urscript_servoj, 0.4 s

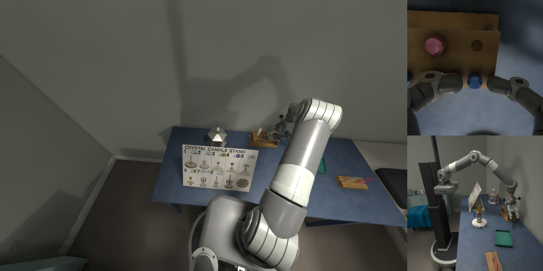R joints 15 61 -2 70 -13 58 47, 713 -194 83, 0 0 -100, 16 -99 0, 28, tips 0 -27 158, 30 124 157, 0 24 160, -30 124 157. Torso joints 865. Base. Camera 11 176 905, 58 15 -80, 26 -97 0
servoj([0.2678, 1.0609, -0.0353, 1.2168, -0.2317, 1.0113, 0.8283])
rq_move(209)
set_thumb([0.000, -0.027, 0.158])
set_index([0.030, 0.124, 0.157])
set_middle([0.000, 0.024, 0.160])
set_ring([-0.030, 0.124, 0.157])
set_torso([0.865])
set_base([0.000, 0.000, 0.0000])

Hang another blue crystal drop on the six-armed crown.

servoj([0.2674, 1.0648, -0.0355, 1.2154, -0.2305, 1.0077, 0.8298])
rq_move(230)
set_thumb([0.000, -0.021, 0.158])
set_middle([0.000, 0.016, 0.160])
set_ring([-0.030, 0.124, 0.158])
set_base([0.000, 0.000, 0.0001])
